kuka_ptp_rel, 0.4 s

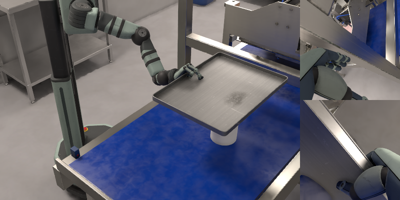R joints 73 1 -49 64 76 23 103, 591 -561 237, 70 -70 -13, 9 -9 99, 0, tips 13 27 103, 19 37 104, 5 38 103, -9 34 51. L joints 160 -2 62 73 73 -40 -17, 474 -7 512, 0 0 -100, -100 0 0, 81, tips 13 10 103, 18 -89 104, 3 -89 105, -11 -90 102. Torso joints 835. Camera 357 -1906 1096, 1 81 -58, 100 -4 -3

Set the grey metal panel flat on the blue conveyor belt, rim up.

R: PTP_REL {A1 0.88, A2 -1.17, A3 -1.72, A4 2.90, A5 -1.05, A6 -0.31, A7 1.79}
L: PTP_REL {A1 0.08, A2 0.32, A3 0.22, A4 0.51, A5 0.02, A6 0.22, A7 0.22}
